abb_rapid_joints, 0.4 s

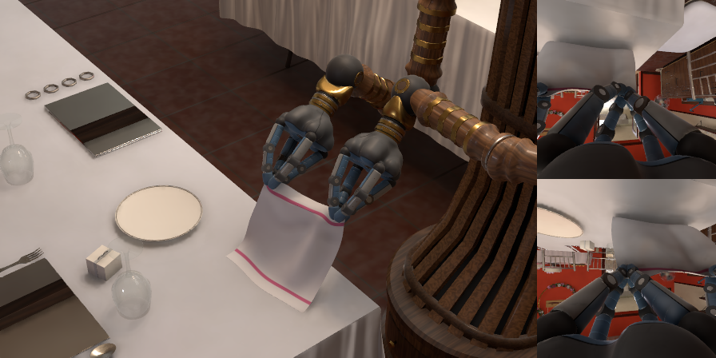R joints 8 2 -22 128 -1 -73 -44, 702 -98 921, 82 18 -55, 23 78 58, 1, tips 0 -7 182, 10 2 184, -2 13 182, -10 4 180. L joints 33 73 -109 126 15 -102 62, 663 72 923, 77 16 -62, -58 59 -57, 0, tips 0 5 181, 13 0 181, -1 -10 180, -14 -5 181. Torso joints 315. Camera 1600 1094 2076, -47 -64 -61, -80 60 -1
T_ROB_R: MoveAbsJ [8.3,1.8,-22.1,127.9,-1.0,-72.9,-44.1], vmax, fine, tool0;
T_ROB_R: g_MoveTo 0.6;
T_ROB_R: Set_thumb [0.0,-7.1,182.3];
T_ROB_R: Set_index [9.7,1.9,183.5];
T_ROB_R: Set_middle [-1.8,13.1,182.0];
T_ROB_R: Set_ring [-10.5,3.6,179.9];
T_ROB_L: MoveAbsJ [32.9,72.8,-109.1,126.3,15.1,-102.2,61.7], vmax, fine, tool0;
T_ROB_L: g_MoveTo 0.0;
T_ROB_L: Set_thumb [0.0,4.6,181.3];
T_ROB_L: Set_index [13.3,0.1,181.5];
T_ROB_L: Set_middle [-1.1,-9.7,180.4];
T_ROB_L: Set_ring [-14.4,-4.8,180.7];
Set_torso [315.4];

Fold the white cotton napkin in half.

T_ROB_R: MoveAbsJ [15.7,20.2,-22.7,122.0,22.4,-91.7,-54.1], vmax, fine, tool0;
T_ROB_R: g_MoveTo 0.0;
T_ROB_R: Set_thumb [0.0,22.8,163.8];
T_ROB_R: Set_index [-33.6,0.5,154.9];
T_ROB_R: Set_middle [0.4,-25.1,153.7];
T_ROB_R: Set_ring [24.5,0.0,154.8];
T_ROB_L: MoveAbsJ [23.1,76.5,-93.2,119.3,39.2,-115.4,70.2], vmax, fine, tool0;
T_ROB_L: Set_thumb [0.0,-22.9,163.8];
T_ROB_L: Set_index [-24.3,-0.1,153.8];
T_ROB_L: Set_middle [0.5,25.5,153.5];
T_ROB_L: Set_ring [21.7,0.1,155.4];
Set_torso [316.5];
